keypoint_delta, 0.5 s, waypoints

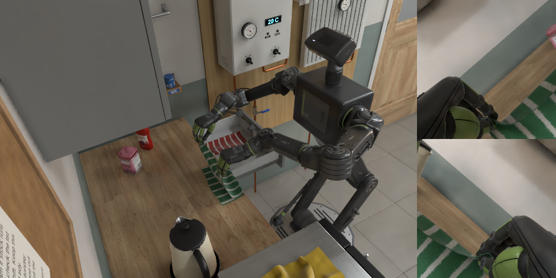R -116 908 1119, -37 88 -31, -67 -48 -57, 0, tips 16 47 122, 22 55 126, 3 52 124, -12 49 122, -28 51 109. L -32 911 934, -46 88 -11, 86 47 19, 0, tips 15 -43 125, 24 -53 127, 2 -46 125, -13 -47 122, -28 -49 109. Base. Camera 2002, -6 62 78, 100 9 0

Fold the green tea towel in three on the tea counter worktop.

R476455490493495493493493494t503520490i497484493m501495498r500500500l500500500 L478455488489495498490493498t503470486i495519492m502507497r500499500l500500500 B500500500
